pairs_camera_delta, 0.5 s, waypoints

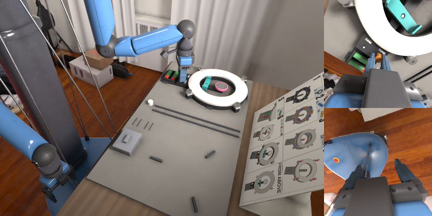R -392 317 872, -3 73 69, -47 60 -65, 94. L 90 -140 1001, -1 72 69, 12 69 -72, 20. Base. Camera 1393, 3 -73 -69

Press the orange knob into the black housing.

R: position x=+0 y=+0 z=+0 | L: position x=+0 y=+6 z=+8 grip=-20 | base forward=+0 left=+0 turn_left=+0.0
